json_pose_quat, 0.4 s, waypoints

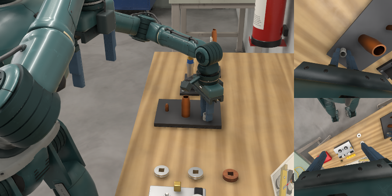R 285 -45 372, 0 0 -100, 0 100 0, 110. L 395 373 30, 0 1 -100, -71 71 0, 21. Base. Camera 667 -611 695, -38 78 -51, 91 41 -4
{"right": {"position": [0.285, -0.045, 0.372], "rotation": [0.001, 0.000, -1.000, 0.000], "gripper": 0.110}, "left": {"position": [0.395, 0.373, 0.030], "rotation": [0.002, -0.384, 0.923, 0.002], "gripper": 0.021}, "base": [0.000, 0.000, 0.000]}

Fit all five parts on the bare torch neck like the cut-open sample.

{"left": {"position": [0.395, 0.373, 0.035], "gripper": 0.014}}
